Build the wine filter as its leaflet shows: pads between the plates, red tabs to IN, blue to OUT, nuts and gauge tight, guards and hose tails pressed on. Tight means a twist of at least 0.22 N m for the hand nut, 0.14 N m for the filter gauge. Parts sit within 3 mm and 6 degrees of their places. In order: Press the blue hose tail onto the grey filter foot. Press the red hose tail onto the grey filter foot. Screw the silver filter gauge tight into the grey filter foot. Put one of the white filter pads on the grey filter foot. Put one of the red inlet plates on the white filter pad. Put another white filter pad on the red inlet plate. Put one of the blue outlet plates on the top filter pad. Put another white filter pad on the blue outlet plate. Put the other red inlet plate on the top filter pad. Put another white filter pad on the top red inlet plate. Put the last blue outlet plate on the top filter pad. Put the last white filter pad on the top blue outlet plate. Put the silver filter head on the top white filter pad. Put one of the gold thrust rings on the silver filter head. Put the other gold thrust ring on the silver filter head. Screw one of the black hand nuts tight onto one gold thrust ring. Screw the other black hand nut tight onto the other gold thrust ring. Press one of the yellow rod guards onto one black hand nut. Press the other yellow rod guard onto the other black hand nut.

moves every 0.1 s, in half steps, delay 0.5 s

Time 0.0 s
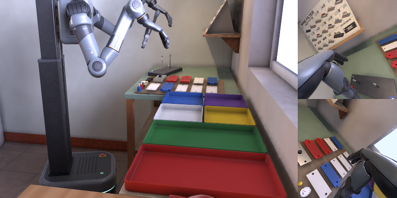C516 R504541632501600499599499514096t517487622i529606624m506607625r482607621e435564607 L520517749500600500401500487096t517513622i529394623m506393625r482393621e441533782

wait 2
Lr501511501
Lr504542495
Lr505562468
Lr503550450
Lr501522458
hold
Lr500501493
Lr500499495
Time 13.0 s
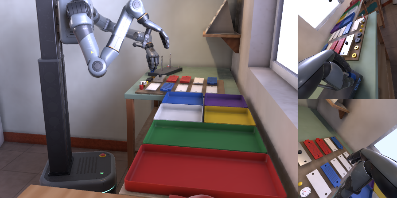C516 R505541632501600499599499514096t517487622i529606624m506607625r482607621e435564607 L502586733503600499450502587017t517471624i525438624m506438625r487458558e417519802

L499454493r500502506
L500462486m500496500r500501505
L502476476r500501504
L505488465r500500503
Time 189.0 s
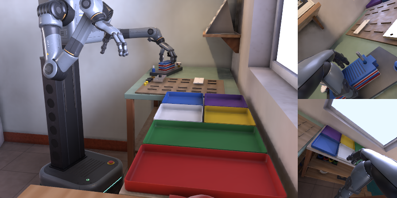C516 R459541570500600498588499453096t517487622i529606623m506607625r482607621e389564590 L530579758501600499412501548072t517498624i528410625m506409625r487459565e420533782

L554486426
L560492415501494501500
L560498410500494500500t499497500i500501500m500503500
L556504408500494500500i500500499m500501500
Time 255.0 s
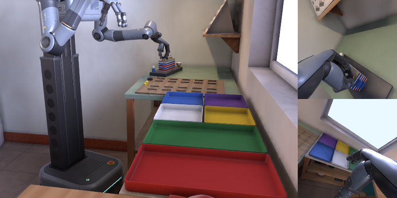C516 R459511570500600498589499453096t517487622i529606623m506607625r482607621e388534591 L523568744499600500413499451024t517473623i525433624m506432624r486457556e414527758

Lt500501500i500498500m500498500
L503500503500492500500t500502500i500498500m500498500
L504500504500484500500t500507500i501494500m500494500r500501502
L507502504499482499500t499509500i501494500m500494500r500501505
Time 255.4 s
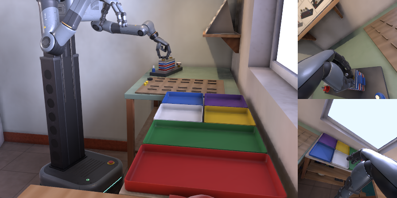C516 R459511571500600498589499453096t517487622i529606623m506607625r482607621e388534591 L522568744499600500400499497026t517474624i525432625m506431624r486457556e412515772

L507502504500484500500m500497500r500503506
L507500507500490500500t500502500m500499500r500502506
L510498513r500501505
L515500522
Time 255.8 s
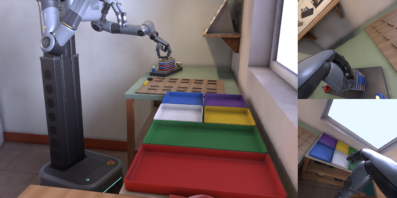C516 R459511570500600498589499453096t517487622i529606623m506607625r482607621e388534590 L523568744499600500400499491033t517478624i526429625m506427624r486457557e412517770

L521500527t500498500r500500502
L532500522
L541502508t501495499
L541500488t502493499
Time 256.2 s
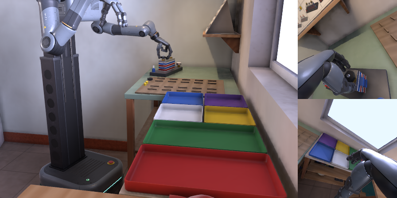C516 R459511570500600498589499453096t517487622i529606623m506607625r482607621e388534590 L525568747500600499401499483044t517485624i526424625m506424624r487460565e413519768

L533498468
R500502497 L514496451t506493500e521512491
L491500445t508498501
L468502461t507505502
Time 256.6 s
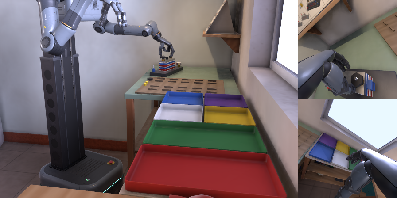C516 R459511571501600498589499454096t517487622i529606623m506607625r482607621e388534590 L530569751499600499401499483047t514487624i526424625m506424624r487460566e418519770

L455504482t504508502
L456502512t501508501
L467502532t498507500
R504498504 L488502542t497505500
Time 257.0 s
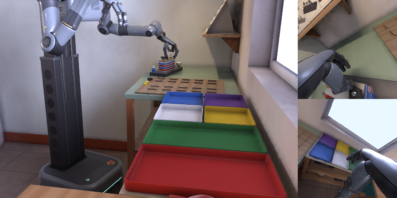C516 R460511571500600498589499453096t517487622i529606623m506607625r482607621e388534591 L534568744500600499401500483033t517473622i526424625m506424624r487460566e423521768

L509502544t495503500
L530502532t494498500
L542502515t495494500
R500500500 L543500490t497491499
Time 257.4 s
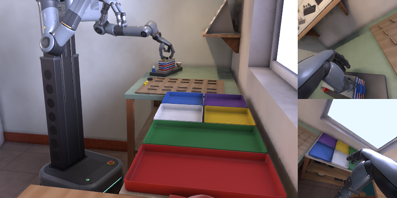C516 R459511570500600498588499453096t517487622i529606623m506607625r482607621e388534591 L526568743500600499401500483042t523483624i526424625m506424624r487460566e415520768

L535500470t501490499
L517500454t505490500
R500502494 L498498446t509492500
L476500451t509499501
